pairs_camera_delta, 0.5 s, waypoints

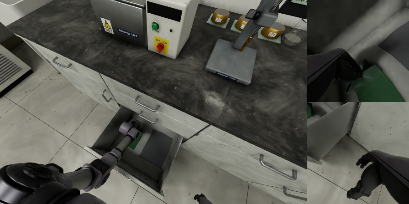R 222 560 621, -21 74 64, 44 -51 74, 78, tips 15 0 125, 25 93 126, 5 93 125, -11 40 66, -27 38 59. L -144 231 1020, -9 59 80, -47 68 -56, 0, tips 13 -42 125, 21 -52 126, 5 -50 127, -12 -43 56, -28 -40 51. Base. Head 29 63. Camera 1193, 0 -45 -89

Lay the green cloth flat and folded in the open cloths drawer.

R: position x=+0 y=+0 z=+0 grip=+1 thumb thumb_x=+0 thumb_y=+0 thumb_z=+0 index index_x=+0 index_y=+1 index_z=+0 middle middle_x=+0 middle_y=+0 middle_z=+0 ring ring_x=+0 ring_y=+0 ring_z=+0 little little_x=+0 little_y=+0 little_z=+0 | L: position x=+2 y=-2 z=+4 rotation rx=-0.5 ry=-0.3 rz=+0.2 thumb thumb_x=+9 thumb_y=-44 thumb_z=-28 index index_x=-2 index_y=+25 index_z=-12 middle middle_x=+0 middle_y=+24 middle_z=-16 ring ring_x=+0 ring_y=+0 ring_z=+0 little little_x=+0 little_y=+0 little_z=+0 | base forward=+0 left=+0 turn_left=+0.0
